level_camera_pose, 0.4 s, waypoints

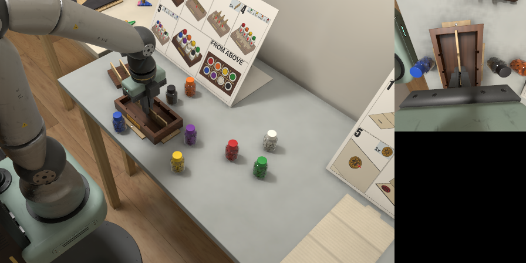R -130 785 747, 0 100 0, 74 0 68, 3. Base. Camera 1624, 1 76 64, 100 -1 0
R468696437500600500574500568003 B500500500

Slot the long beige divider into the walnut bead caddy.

R468697437500600500574500568017
